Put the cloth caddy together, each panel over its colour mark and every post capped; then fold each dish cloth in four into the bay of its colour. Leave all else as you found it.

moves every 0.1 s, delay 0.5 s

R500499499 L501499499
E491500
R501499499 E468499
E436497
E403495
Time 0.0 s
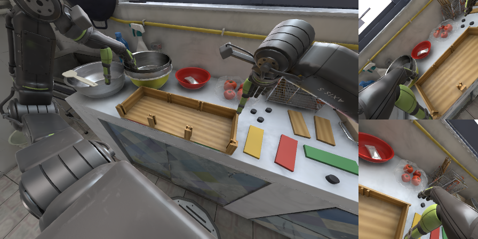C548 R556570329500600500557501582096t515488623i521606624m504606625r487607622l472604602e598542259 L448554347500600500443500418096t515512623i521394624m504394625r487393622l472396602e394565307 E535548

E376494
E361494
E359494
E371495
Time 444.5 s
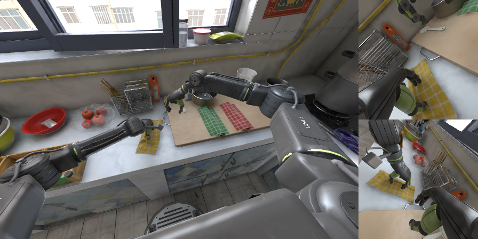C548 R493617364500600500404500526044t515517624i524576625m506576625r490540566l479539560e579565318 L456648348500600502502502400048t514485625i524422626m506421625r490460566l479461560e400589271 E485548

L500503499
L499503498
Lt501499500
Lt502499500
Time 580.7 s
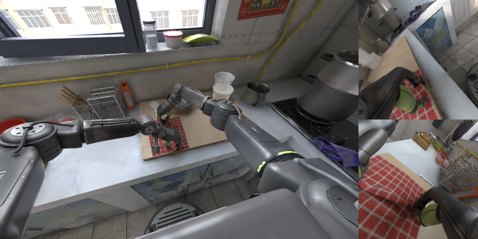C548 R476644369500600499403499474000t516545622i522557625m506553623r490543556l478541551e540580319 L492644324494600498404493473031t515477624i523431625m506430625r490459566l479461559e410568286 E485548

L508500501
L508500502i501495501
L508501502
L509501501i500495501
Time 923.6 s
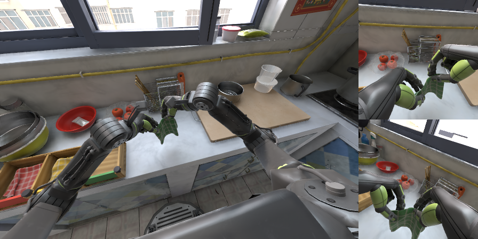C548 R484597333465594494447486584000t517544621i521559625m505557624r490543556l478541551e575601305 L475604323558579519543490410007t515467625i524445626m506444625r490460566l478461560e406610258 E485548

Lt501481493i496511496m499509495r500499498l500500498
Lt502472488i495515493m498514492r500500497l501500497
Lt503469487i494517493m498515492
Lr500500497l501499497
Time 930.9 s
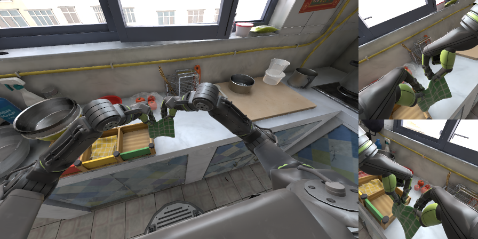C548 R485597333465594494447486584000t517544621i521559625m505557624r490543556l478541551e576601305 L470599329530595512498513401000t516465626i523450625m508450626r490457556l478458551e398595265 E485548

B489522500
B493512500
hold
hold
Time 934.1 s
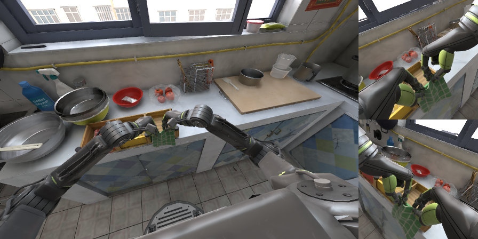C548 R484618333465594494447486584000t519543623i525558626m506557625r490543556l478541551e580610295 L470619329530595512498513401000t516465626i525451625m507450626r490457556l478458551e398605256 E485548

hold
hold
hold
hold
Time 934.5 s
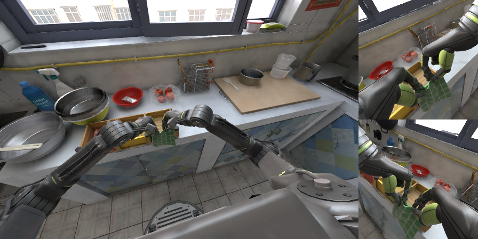C548 R484618333465594494447486584000t519543623i525558626m506557625r490543556l478541551e580609295 L470619329530595512498513401000t516465626i525451625m507450626r490457556l478458551e398605256 E485548

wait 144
R499500502 L499500502
R499502506 L498502505
R498504510 L497503510
R497505514 L496505513
R496505515 L496505515
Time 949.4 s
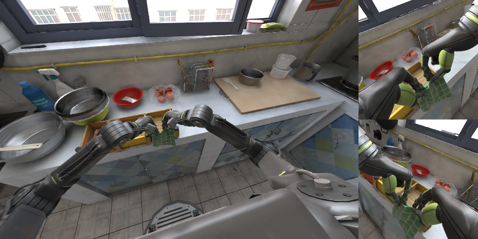C548 R484618333465594494447486584000t519543623i525558626m506557625r490543556l478541551e580609295 L470619329530595512498513401000t516465626i525451625m507450626r490457556l478458551e398605256 E485548

R495506515 L496505515
R495506515 L496505515
R496506515 L495505515
R497506515 L495505515
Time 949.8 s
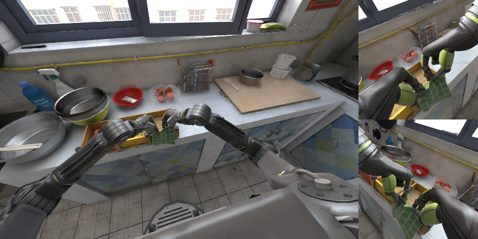C548 R483619338465594494447486584000t519543623i525558626m506557625r490543556l478541551e579609296 L469621333530595511498513401000t516465626i525451625m507450626r490457556l478458551e398604256 E485548

R496506515 L496505514
R496506515 L496506514
R497507515 L495506513e502496506
R497507515 L495506514
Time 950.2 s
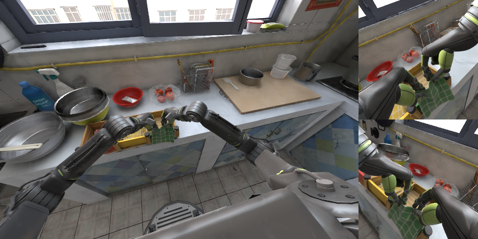C548 R481623345465594494447486584000t519543623i525558626m506557625r490543556l478541551e576609298 L467623340530595511498513401000t516465626i525451625m507450626r490457556l478458551e400604258 E485548

R496508514 L495507514
R496508514 L496508513
R496508515 L497507513
R496507515 L497507513
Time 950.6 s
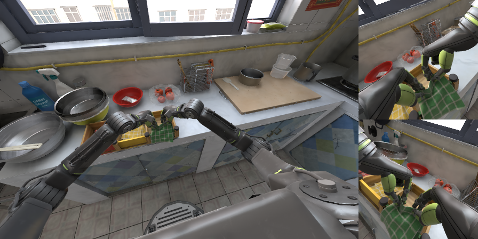C548 R480626351465594494447486584000t519543623i525558626m506557625r490543556l478541551e573609299 L465627347530595511498513401000t517465626i525451625m507450626r490457556l478458551e401603260 E485548

R496508514 L497506513
R496507514 L497506513
R496507515 L496506514
R496507515 L496507514
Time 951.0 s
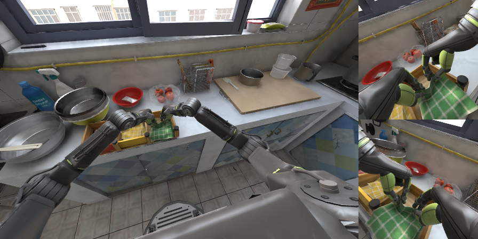C548 R478630358465594494447486584000t519543623i525558626m506557625r490543556l478541551e570608301 L463630353530595511498513401000t517465626i525450626m507450626r490457556l478458551e403603263 E485548

R496509514 L496507514
R496509513 L496508513
R496509512 L496509512
R497507509 L498507509
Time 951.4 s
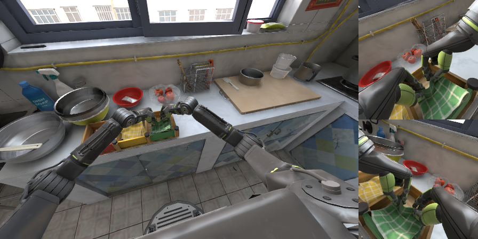C548 R476633365465594493447486584000t519543623i525558626m506557625r490543556l478541551e566608303 L462633359530595511498513401000t517465626i525450626m507450626r490457556l478458551e406602265 E485548

R499504506 L498504505
L499501502
R500499500
L500499499
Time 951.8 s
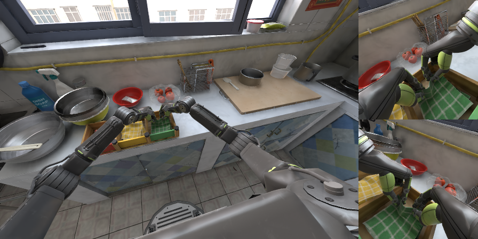C548 R474638371465594493447486584000t519543623i525558626m506557625r490543556l478541551e561607304 L460638366530595511498513401000t517465626i525450626m507450626r490457556l478458551e409602268 E485548

R500499499
hold
hold
hold
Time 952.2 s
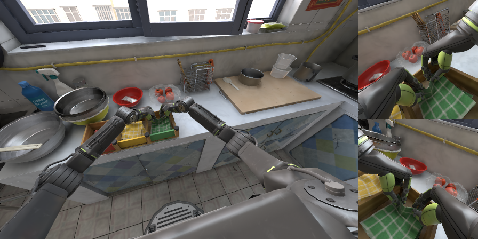C548 R474639373465594494447486584000t519543623i525558626m506557625r490543556l478541551e560606304 L459639367530595512498513401000t517465626i525450626m507450626r490457556l478458551e410601269 E485548

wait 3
R501498499 L499498500t502466485
Rt499517492i496487495m499491495r500499501l500500501 L498498501t501471488i495512495m498511493r500501501l500500501
R501495500t497502498i498497497m500499498r500498504l501498503 L498495502t500489495i498498499m499497497r500502505l500500503
R502492501t496489501i499504499m500506500r500498508l501498505 L498492503t498504498i499489500m498487499r500501506l500501505
R502489502t497486502i500506500m500507501r500499505l500499504 L498489503t498508499i499486500m498486500r500502508l501502507
R501488502t497485502i500508501m500508501l500499502 L497487502t498505500i499492499m498493501l501502505
R500487502t499492501r500500502l500500502 L497487502t499507500i499491499m499493500
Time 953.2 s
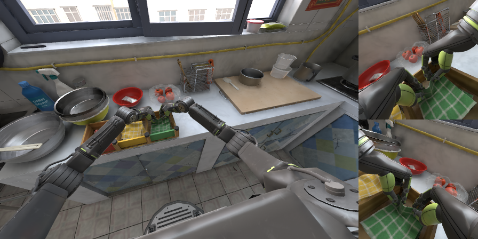C548 R474639373465594494447486584000t519543623i525558626m506557625r490543556l478541551e560606304 L459639368530595512498513401000t517465626i525450626m508450626r490457556l478458551e410601269 E485548

R501487502t500495500i500504500m500504500 L497488502t500504500i500496500m500496500
R502487501r500500502 L498487501m501497500r500500501l500500501
R503487500t500497500i500503500m500503500r500500502l500500502 L497486499t501504500i500497500m501497500
R503487500 L497486498i500497500
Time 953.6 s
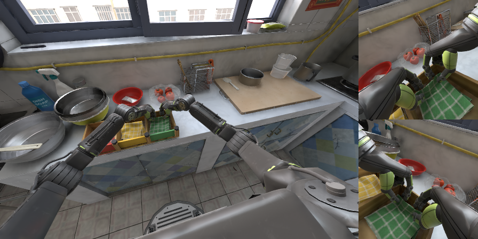C548 R474635374465594494447486584019t515530624i523564625m506564625r490541562l478539556e560605306 L458635369530595512498513401017t515469624i524437626m506436625r490460565l479460558e410599271 E485548

R503487500t500496500i500504500m500504500l501500501 L497487498m500498500
R502487500 L497488499
R502488501 L497488499t500503500i500498500m500497500
R502491501499500500500 L498489499i500498500
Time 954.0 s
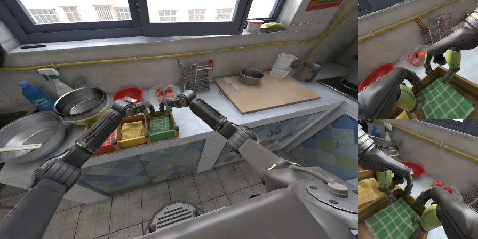C548 R475630375465594494447486584028t515526624i523568625m506568625r490541565l478539558e561603307 L457630370530595512498513401026t515473624i524433625m507432625r490460566l478461560e409597271 E485548

R502493500 L498492499
hold
hold
hold
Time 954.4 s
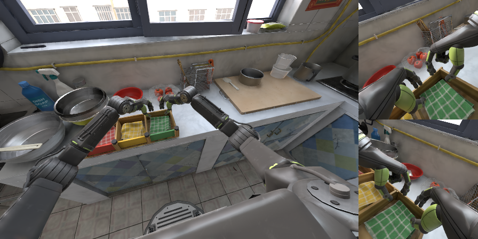C548 R476625375465594494447486584035t515522624i523572625m506572625r490541566l479539559e562601308 L456625370530595512498513401031t515476624i524430625m507430625r490460566l478461560e407595272 E485548

B500503500
B500514500
B500528500
L495499497500500500500 B500541500
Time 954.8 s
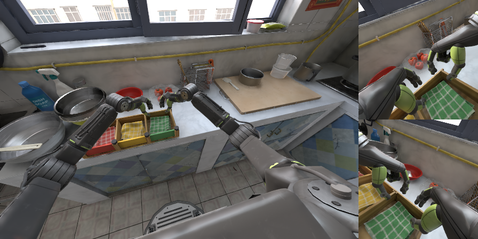C548 R477624376465593493447487584035t515522624i523572625m506572625r490541566l479539559e562601309 L455624370530595512498513401035t515478624i524428625m507428625r490460566l478461560e407595272 E485548

R493498497 L493499497 B500550500
B500555500
B500555500
B500549500
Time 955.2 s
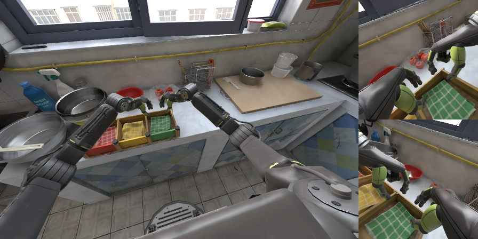C549 R475624375465593493447487584035t515522624i523572625m506572625r490541566l479539559e559600308 L454623370530595511498513401035t515478624i524428625m507428625r490460566l478461560e404595271 E485548

B500540500
B500527500
B500513500
hold
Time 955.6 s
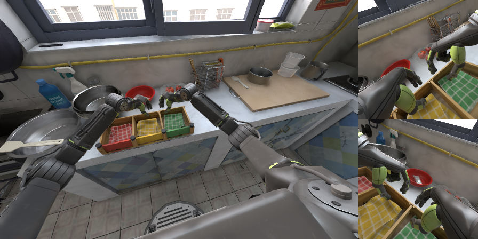C548 R477624376466594493447487584035t515522624i523572625m506572625r490541566l479539559e562601309 L455624370530595511498513401035t515478624i524428625m507428625r490460566l478461560e408595272 E485548

hold
hold
hold
hold
